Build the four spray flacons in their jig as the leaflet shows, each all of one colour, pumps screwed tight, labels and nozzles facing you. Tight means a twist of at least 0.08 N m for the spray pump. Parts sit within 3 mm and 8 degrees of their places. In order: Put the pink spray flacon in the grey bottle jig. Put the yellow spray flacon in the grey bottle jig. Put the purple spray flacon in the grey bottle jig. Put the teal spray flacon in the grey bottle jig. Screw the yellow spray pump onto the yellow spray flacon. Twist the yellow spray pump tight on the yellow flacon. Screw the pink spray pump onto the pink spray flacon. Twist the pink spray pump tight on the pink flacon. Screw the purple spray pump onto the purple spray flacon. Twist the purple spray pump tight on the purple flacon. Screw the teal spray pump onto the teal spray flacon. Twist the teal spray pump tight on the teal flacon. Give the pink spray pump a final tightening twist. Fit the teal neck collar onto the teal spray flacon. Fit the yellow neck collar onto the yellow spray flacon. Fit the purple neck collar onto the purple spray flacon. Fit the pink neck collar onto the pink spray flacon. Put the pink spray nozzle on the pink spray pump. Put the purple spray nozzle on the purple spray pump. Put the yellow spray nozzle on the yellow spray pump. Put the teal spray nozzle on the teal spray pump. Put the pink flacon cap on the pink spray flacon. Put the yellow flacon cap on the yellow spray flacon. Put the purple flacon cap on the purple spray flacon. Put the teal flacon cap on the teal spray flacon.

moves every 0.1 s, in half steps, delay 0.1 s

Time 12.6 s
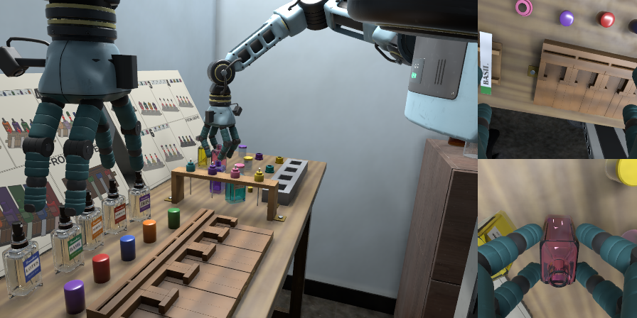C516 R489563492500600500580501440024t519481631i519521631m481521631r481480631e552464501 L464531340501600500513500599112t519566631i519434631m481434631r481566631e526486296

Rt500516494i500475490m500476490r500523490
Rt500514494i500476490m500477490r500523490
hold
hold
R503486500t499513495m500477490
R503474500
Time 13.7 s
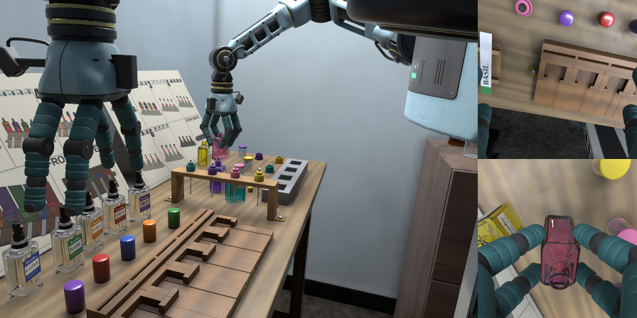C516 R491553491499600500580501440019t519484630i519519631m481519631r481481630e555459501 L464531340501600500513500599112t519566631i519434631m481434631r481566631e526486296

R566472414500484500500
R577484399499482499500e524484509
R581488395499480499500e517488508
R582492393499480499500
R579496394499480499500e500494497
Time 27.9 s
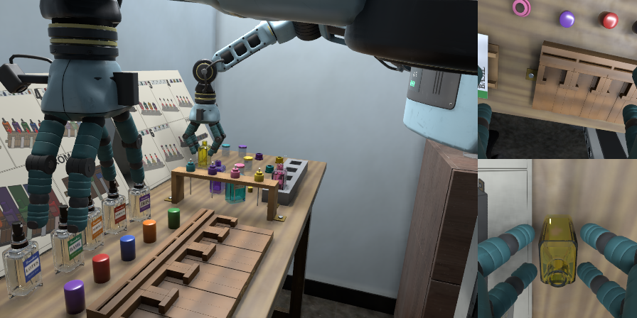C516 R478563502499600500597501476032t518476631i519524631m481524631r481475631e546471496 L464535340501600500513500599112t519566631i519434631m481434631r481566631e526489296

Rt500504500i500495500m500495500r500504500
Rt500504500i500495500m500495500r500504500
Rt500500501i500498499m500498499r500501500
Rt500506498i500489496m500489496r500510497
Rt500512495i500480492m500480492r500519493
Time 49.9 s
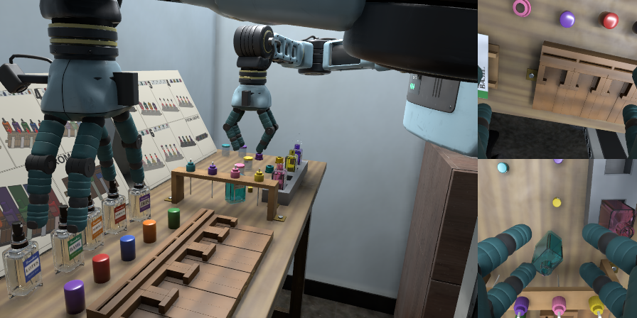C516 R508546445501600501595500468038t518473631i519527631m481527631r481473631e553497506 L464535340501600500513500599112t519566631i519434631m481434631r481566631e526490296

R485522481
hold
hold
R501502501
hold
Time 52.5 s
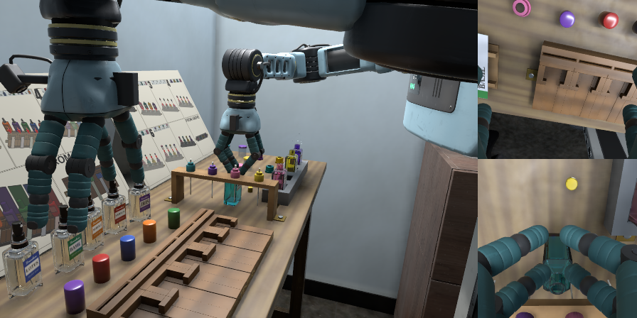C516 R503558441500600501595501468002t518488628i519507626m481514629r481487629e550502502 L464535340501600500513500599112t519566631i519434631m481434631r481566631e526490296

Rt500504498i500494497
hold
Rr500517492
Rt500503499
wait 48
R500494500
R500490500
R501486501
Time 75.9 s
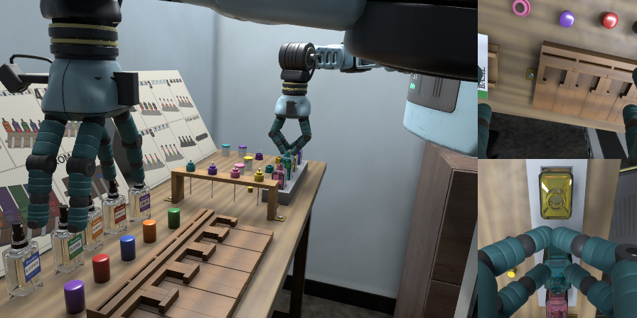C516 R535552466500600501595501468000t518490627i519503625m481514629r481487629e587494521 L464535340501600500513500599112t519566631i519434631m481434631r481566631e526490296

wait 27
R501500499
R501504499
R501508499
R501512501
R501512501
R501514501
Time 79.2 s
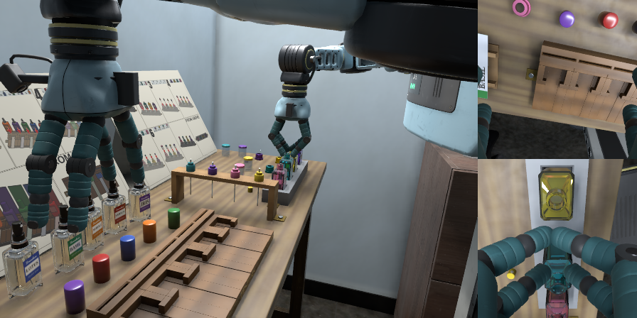C516 R535553466500600501595501468000t518490627i519503625m481514629r481487629e587495521 L464535340501600500513500599112t519566631i519434631m481434631r481566631e526490296

R501512501
hold
hold
R501502499
hold
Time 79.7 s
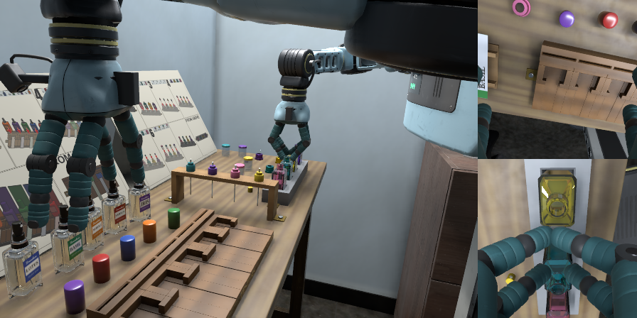C516 R535555466500600501595501468000t518490627i519503625m481514629r481487629e587495521 L464535340501600500513500599112t519566631i519434631m481434631r481566631e526490296

hold
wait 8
Rt500498501i500502501m500490496r500510496
Rt500491503i500513505m500502500r500498500
Rt500486504i500520506m500510502r500490502
Rt500487503i500519505m500512502r500488502
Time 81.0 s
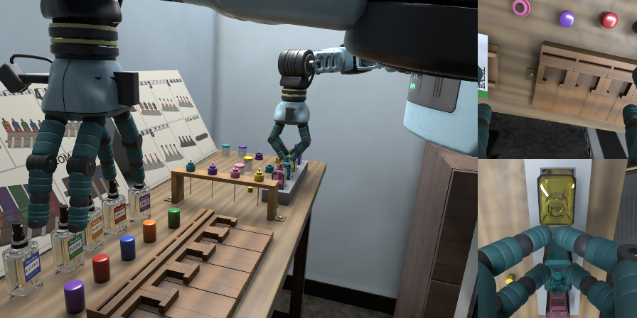C516 R535556466499600501595501468005t518487628i519509627m481514629r481486629e587495521 L464535340501600500513500599112t519566631i519434631m481434631r481566631e526490296

Rt500490502m500509502r500490502
Rt500497501i500510503r500495501
Ri500506501r500499500
Rt500501500i500502500
Ri500499500
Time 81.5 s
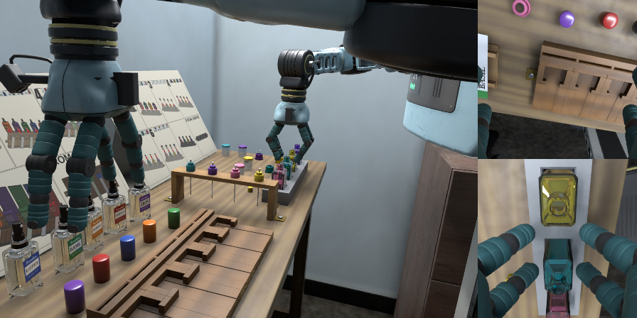C516 R534556466500600501595501468034t518475632i519525631m481524631r481476631e587495521 L464535340501600500513500599112t519566631i519434631m481434631r481566631e526490296

Ri500499500
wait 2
R503488500
R503474500
R503454497500496500500
R500444494500488500500e492482500
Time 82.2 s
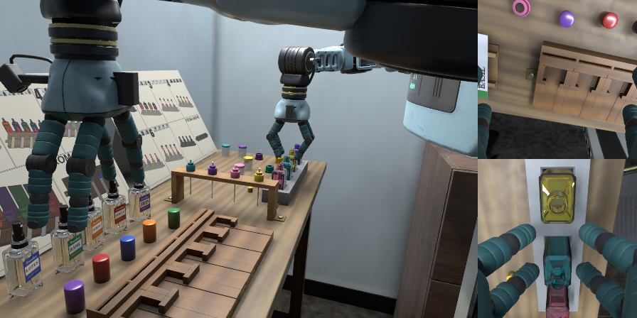C516 R535553466499600501595501468032t518476631i519524631m481524631r481476631e587495521 L464535340501600500513500599112t519566631i519434631m481434631r481566631e526490296

R494450480500462500500
R487464467500434500500
R481480455499414499500 L501500499
R478490453500406500500
R480494451500404500500
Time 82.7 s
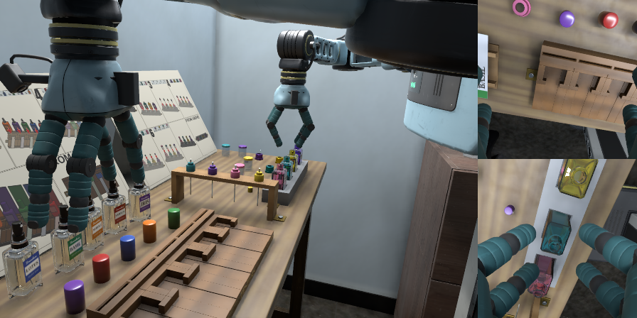C516 R532545461500600500600500504032t518476631i519524631m481524631r481476631e582493520 L464535340501600500513500599112t519566631i519434631m481434631r481566631e526490296

R481496450500404500500
R481494450500404500500
R481494450499404501500
R481494450499402501500e444500472
R480494451499402501500
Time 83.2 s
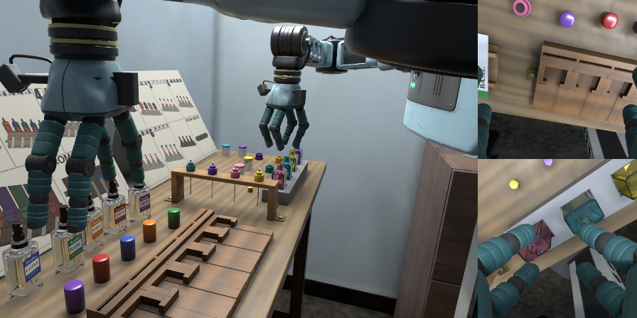C516 R527544451500600500574500567032t518476631i519524631m481524631r481476631e569495516 L464535340501600500513500599112t519566631i519434631m481434631r481566631e526490296

R480494451500402500500
R480496451500404500500
R481498450500404500500
R481498450499404501500
R481496450499402501500
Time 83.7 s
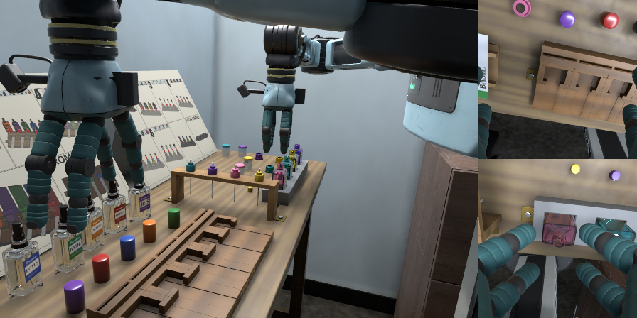C516 R523544441500600500514500599032t518476631i519524631m481524631r481476631e557496509 L464535340501600500513500599112t519566631i519434631m481434631r481566631e526490296

R481496453499402501500
R481496453499402501500
R478496453499404501500
R480496451499404501500
R480496451500404500500
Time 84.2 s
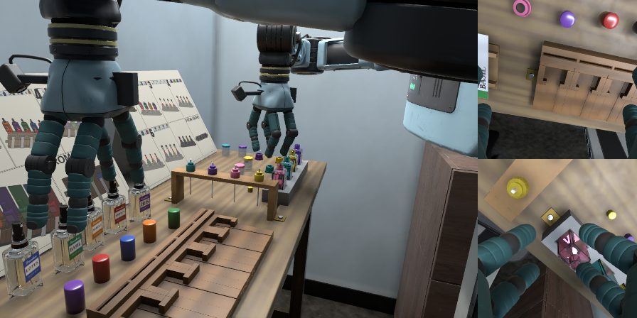C516 R518543431500600500447500585032t518476631i519524631m481524631r481476631e548496501 L464535340501600500513500599112t519566631i519434631m481434631r481566631e526490296

R484502455500406500500e469494463
R487510464500412500500
R492518476497430500500
R497520489497452500500
R500514497
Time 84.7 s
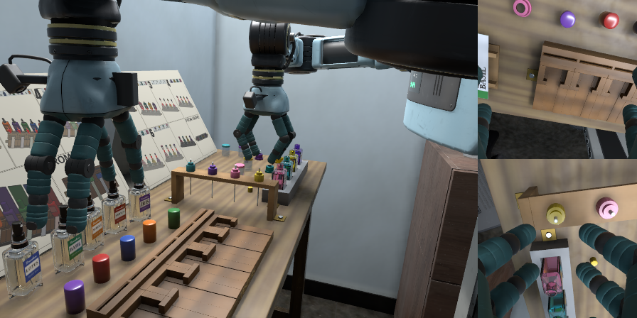C516 R514545423501600500408501540032t518476631i519524631m481524631r481476631e542496494 L464535340501600500513500599112t519566631i519434631m481434631r481566631e526489296

hold
R503502500
hold
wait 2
R503504503
R503508503
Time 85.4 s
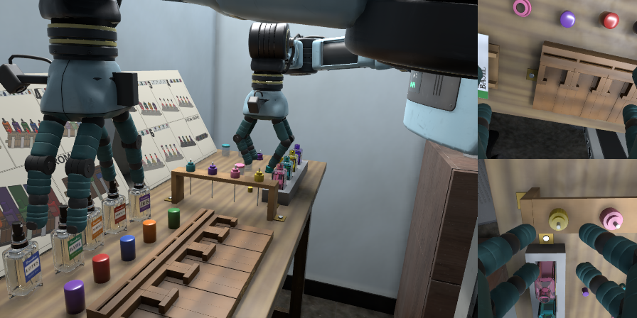C516 R514546422501600500406501533032t518476631i519524631m481524631r481476631e542497494 L464535340501600500513500599112t519566631i519434631m481434631r481566631e526489296

R501518501500498500500
R501524501
R501530501
R501532501
R501528501
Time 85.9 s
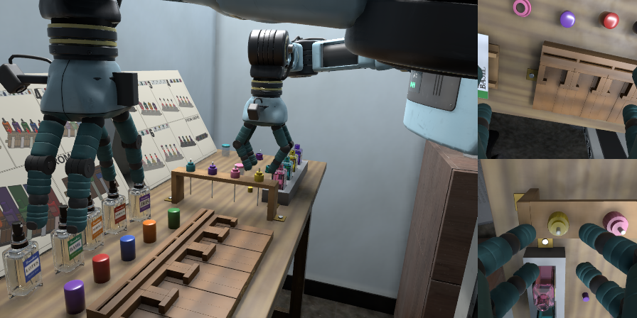C516 R514550423501600500405501532032t518476631i519524631m481524631r481476631e542498494 L464535340501600500513500599112t519566631i519434631m481434631r481566631e526489296

R503522500
hold
hold
R501504501
Ri500499500
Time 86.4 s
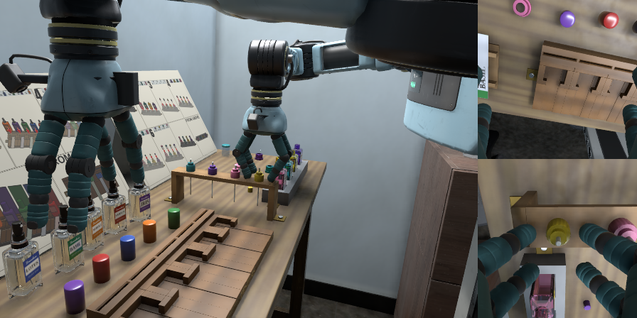C516 R514554423500600499405501532032t518476631i519525631m481524631r481476631e543500494 L464535340500600500513500599112t519566631i519434631m481434631r481566631e526489296

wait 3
R503502503
hold
hold
Rt500505500i500495500m500495500r500505500
hold
Rt500505500m500495500
R501502501t500505500i500501500m500495500r500504500
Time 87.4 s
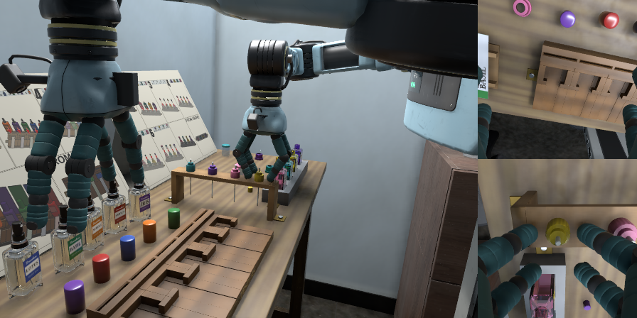C516 R514554423501600499405501532027t518478631i519522631m481521631r481479631e543500494 L464535340501600500513500599112t519566631i519434631m481434631r481566631e526489296

Rt500505500m500495500r500504500
Rt500506500m500495500r500504500
Rt500506500m500495500r500504500
Rt500506500m500495500r500504500
Rt500506500m500495500r500504500
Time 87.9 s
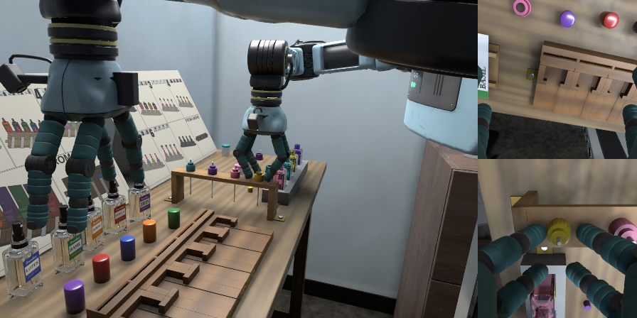C516 R514554423501600499405501532021t518485631i519522631m481514631r481485631e543500494 L464535340501600500513500599112t519566631i519434631m481434631r481566631e526489296

R500502503t500504500m500495500r500504500
Rt500500499m500495500r500504500
R500502503501502501500m500495500r500504500
R500502503m500495500r500504500
Rm500497500r500504500
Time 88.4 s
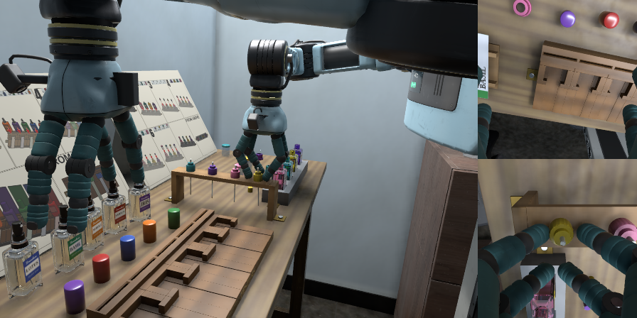C516 R514554423501600499405501532020t518486631i519523631m481507631r481490631e543500494 L464535340501600500513500599112t519566631i519434631m481434631r481566631e526489296

Rr500505500
R501498501t500504498i500493498m500493496r500506497
Rt500509496i500486495m500486492r500513493
Rt500513495i500480493m500480489r500518490
Ri500484494
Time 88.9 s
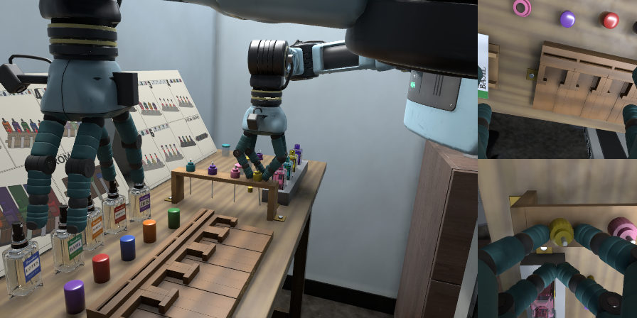C516 R514554423501600500405501533015t518488630i519519630m481505631r481493631e543500494 L464535340501600500513500599112t519566631i519434631m481434631r481566631e526489296

Rt500507497i500491497m500487493r500512494
Rt500508497i500489496m500486492r500513493
Rt500507497i500491497m500487493r500512494
Rt500504499i500496499m500492496r500507497
hold
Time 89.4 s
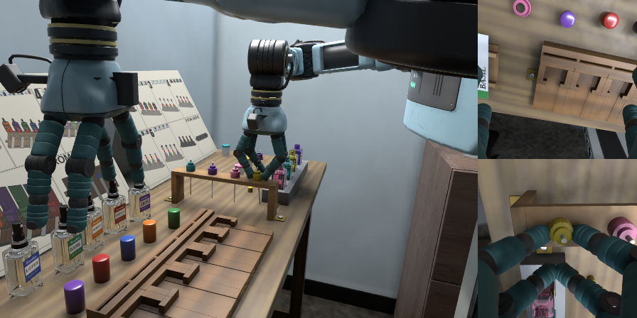C516 R514554423501600500405501533014t518488630i519518630m481504631r481493631e542500494 L464535340501600500513500599112t519566631i519434631m481434631r481566631e526489296

hold
Rt500502499i500497499m500496498r500504498
Rt500501500i500499500m500499500r500501500
Rt500498500i500502500m500502500r500498500
Rt500496500i500504500m500504500r500496500
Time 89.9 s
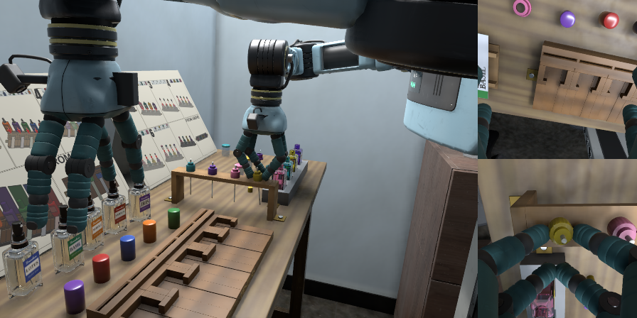C516 R514554423501600500405501533016t518487630i519519630m481505631r481492631e542500494 L464535340501600500513500599112t519566631i519434631m481434631r481566631e526489296

Rt500492500i500508500m500513500r500488500
Rt500492500m500514500
Rt500496500i500502500
Ri500496501r500496500
Rm500503500
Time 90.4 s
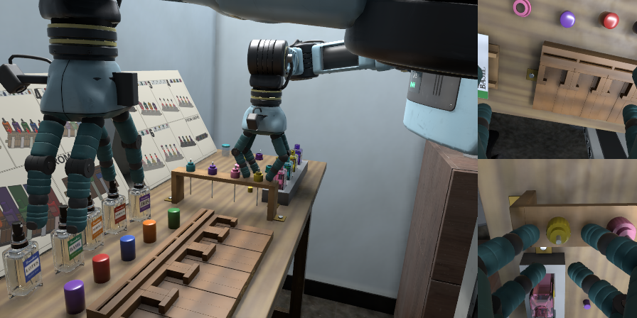C516 R514554423500600500406501533031t518478631i519526630m481518631r481481631e542500494 L464535340501600500513500599112t519566631i519434631m481434631r481566631e526489296

Rr500499500
Ri500498500
hold
hold
R501498501
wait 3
Rt500504501i500495500m500495500r500505500
hold
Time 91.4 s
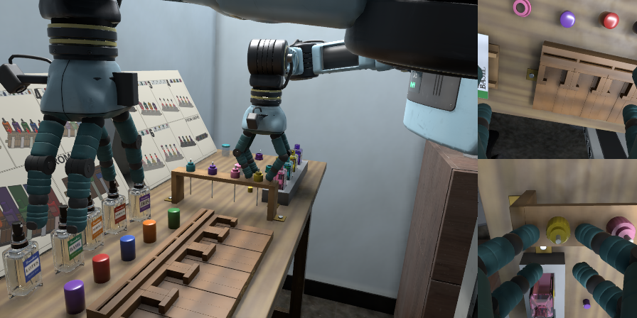C516 R514554423501600500406501533026t518479631i519521631m481521631r481479631e542500494 L464535340501600500513500599112t519566631i519434631m481434631r481566631e526489296

Rt500504500i500495500m500495500r500505500
Rt500506500i500495500m500495500r500505500
Rt500506500i500495500m500495500r500505500
Rt501500500i500499500m500495500r500505500
Rt500499499i500500499m500495500r500505500
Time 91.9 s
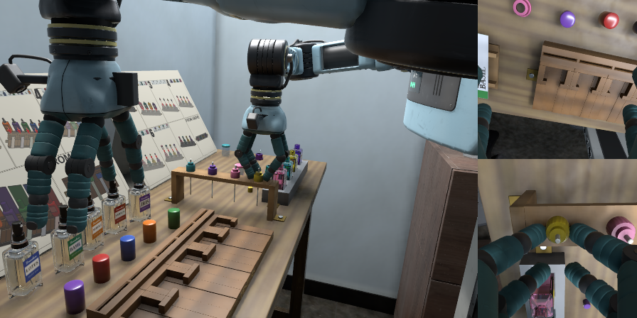C516 R514553423501600500406501533015t518485632i519516632m481513631r481487631e542500494 L464535340501600500513500599112t519566631i519434631m481434631r481566631e526489296

R501500501m500495500r500505500
Rm500495500r500505500
Rm500495500r500505500
Rt500503499i500496499m500497498r500504498
Rt500506498i500490497m500492496r500509496
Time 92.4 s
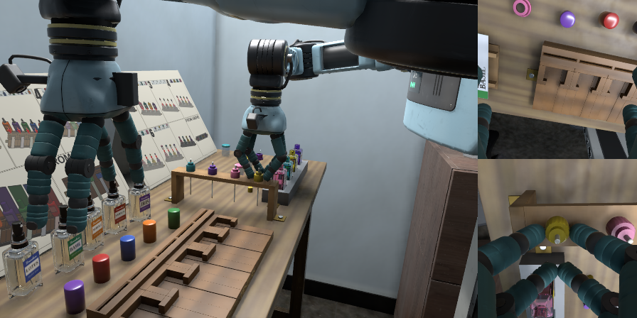C516 R514554423501600500406501533017t518483631i519517631m481507631r481493632e543500494 L464535340501600500513500599112t519566631i519434631m481434631r481566631e526489296

Rr500508496
R501496501
R501492501t500506498
R501484501m500492496
R501476501i500491497r500508496
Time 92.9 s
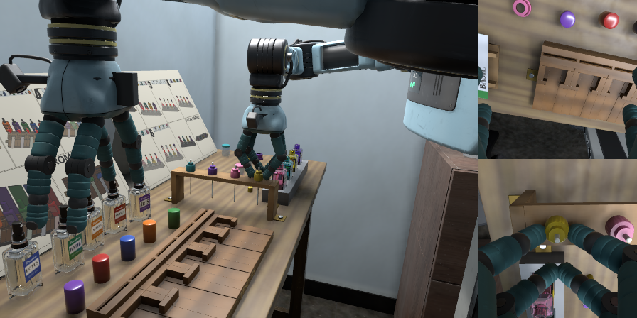C516 R514553423501600500406501533014t518485630i519515631m481506630r481494631e543500494 L464535340501600500513500599112t519566631i519434631m481434631r481566631e526489296

R501468501m500491496
R503460500t500506498i500490496
R503452500r500509495
R503446500t500507498i500489496m500491496
R501440499m500490495r500510495
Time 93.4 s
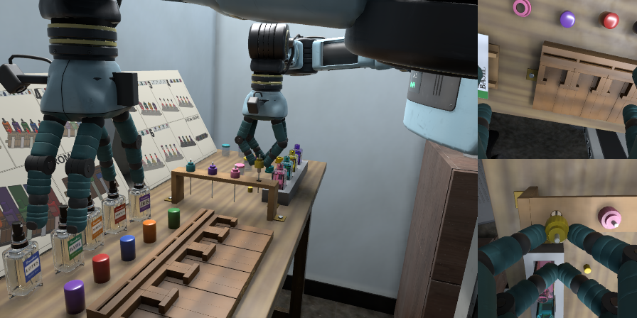C516 R514546423500600500406500533013t518485630i519515630m481506630r481495630e542497494 L464535340501600500513500599112t519566631i519434631m481434631r481566631e526489296

R503438500
R508442512500496500500t500508497i500488495m500489494r500511494
R520452537500488500500i500487495m500488494
R531466567500478500500t500509496i500485494m500487493r500513493
R540482592501472499500t500510496i500483493m500485492r500515492
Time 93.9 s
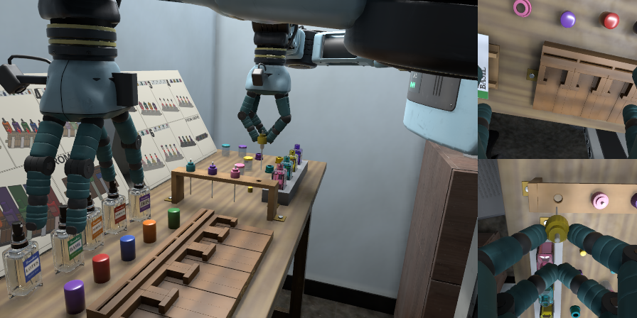C516 R516534426500600499404500529013t518485630i519515630m481506630r481495630e543492495 L464535340501600500513500599112t519566631i519434631m481434631r481566631e526489296

R544494606501468499500t500511496i500482492m500483491r500517491
R545500613501466499500
R545500613501464499500
R544500611501462499500
R543498610501462499500
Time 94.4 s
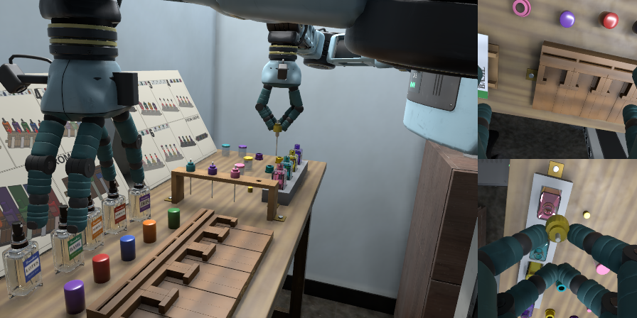C516 R524533447500600499400500506012t518486630i519514630m481506630r481495630e560492511 L464535340501600500513500599112t519566631i519434631m481434631r481566631e526489296

R541498612501464499500
R543500613501464499500
R541502614501464499500
R538506606501466499500
R533514588501472499500
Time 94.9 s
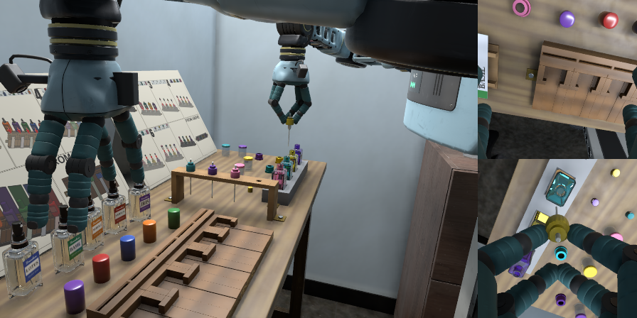C516 R533533470500600499402500480012t518486630i519514630m481506630r481495630e586490521 L464535340501600500513500599112t519566631i519434631m481434631r481566631e526489296

R525518561501482499500
R515518533503490500500
R508512512
hold
R503502500
